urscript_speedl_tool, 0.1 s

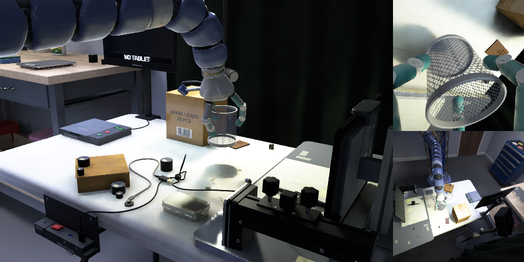R 77 292 981, 19 95 26, 58 -32 75, 75, tips 0 -48 147, 38 22 146, -39 21 146. Camera 392, 0 31 95, 100 -2 0

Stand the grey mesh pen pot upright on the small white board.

speedl(in_tool([-0.034, 0.004, 0.001, 0.00, -0.01, 0.04]), a=5)
rq_move(147)
set_thumb([0.000, 0.000, 0.000])
set_index([0.000, 0.000, 0.000])
set_middle([0.000, 0.000, 0.000])
